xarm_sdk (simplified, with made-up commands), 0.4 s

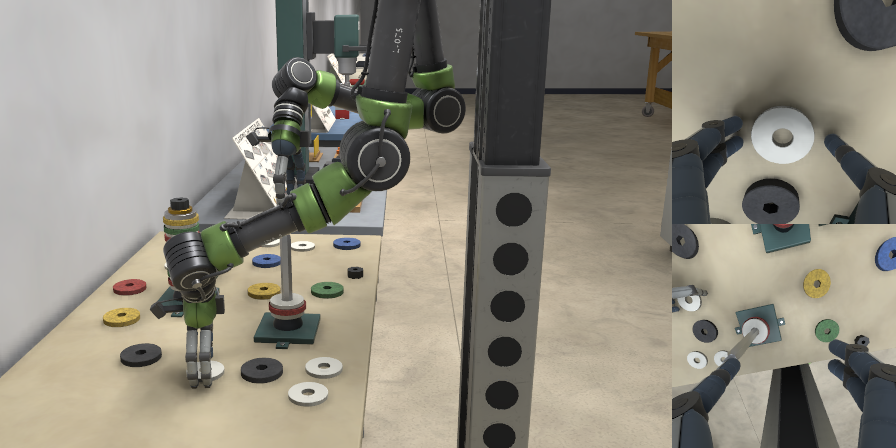R 309 -36 265, 0 0 -100, -11 -99 0, 94, tips 0 -56 146, 12 55 147, -12 55 147. L 429 230 16, 0 1 -100, 14 -99 -1, 87, tips 0 52 145, 12 -52 146, -12 -51 146. Base. Camera 82 1358 631, 9 -95 -29, -100 -9 -1
right.set_servo_cartesian([309.4, -35.9, 265.4, -179.8, 0.2, -6.5])
right.set_gripper_position(635)
right.move_thumb(0.0, -56.3, 145.8)
right.move_index(11.5, 55.1, 147.0)
right.move_middle(-11.5, 55.0, 147.0)
left.set_servo_cartesian([428.6, 229.8, 15.9, -179.6, 0.1, 7.8])
left.set_gripper_position(584)
left.move_thumb(0.0, 52.4, 145.4)
left.move_index(11.5, -51.6, 146.4)
left.move_middle(-11.5, -51.2, 146.5)
base.move(0.0, 0.0, 0.0)

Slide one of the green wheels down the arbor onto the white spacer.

right.set_servo_cartesian([283.7, -115.4, 204.1, -180.0, 0.4, -4.6])
right.set_gripper_position(642)
right.move_thumb(0.0, -56.6, 145.8)
right.move_index(11.5, 55.4, 146.9)
right.move_middle(-11.5, 55.5, 147.0)
left.set_servo_cartesian([427.9, 229.9, 14.6, -180.1, 0.2, 7.8])
left.move_thumb(0.0, 52.2, 145.4)
left.move_index(11.5, -50.1, 146.9)
left.move_middle(-11.5, -52.8, 146.7)
base.move(-0.2, 0.0, 0.0)
